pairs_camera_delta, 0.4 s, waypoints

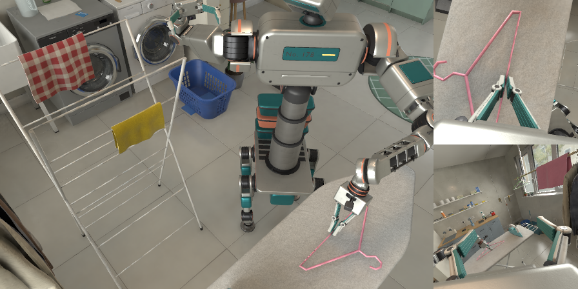R -66 -390 1116, 24 75 -61, -97 25 -6, 144. L 420 302 1204, -23 83 51, -68 -51 52, 7. Camera 2013, 0 -69 -73

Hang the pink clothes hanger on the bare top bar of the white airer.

R: position x=+0 y=+0 z=+0 | L: position x=+0 y=-22 z=-24 rotation rx=+0.2 ry=+0.1 rz=+0.0 grip=-7
